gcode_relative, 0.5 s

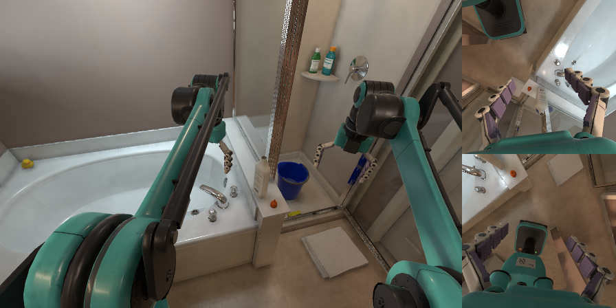R 619 -2 1132, 1 1 -100, 1 -100 0, 116. L 455 359 1130, 0 0 -100, -2 100 0, 102. Camera 47 45 1598, 66 39 -64, 51 -86 0

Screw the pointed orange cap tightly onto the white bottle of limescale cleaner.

T1 G91 G1 X8.2 Y-0.8 Z-17.8 A2.0 B-3.7 C3.7 S116.0
T2 G91 G1 X73.1 Y-34.1 Z-75.5 A-0.1 B-0.2 C5.4 S75.9
